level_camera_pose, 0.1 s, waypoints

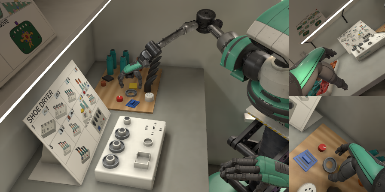R -62 748 1255, 0 100 0, -99 0 16, 72, tips 15 3 124, 24 90 125, 6 90 125, -10 40 66, -21 39 60. L 259 614 542, -59 79 18, 75 62 -23, 96, tips 15 12 123, 21 -106 124, 4 -106 125, -13 -107 122, -28 -104 102. Base. Camera 806, 0 54 84, 100 -1 0
R485687564500600500401500516072t500500500i500500500m500500500r500500500l500500500 L565654386441579518575562477096t500500500i500500500m500500500r500500500l500500500 B500500500

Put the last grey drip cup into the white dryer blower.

R485692564500600500401500516072t500499500i500499500m500499500
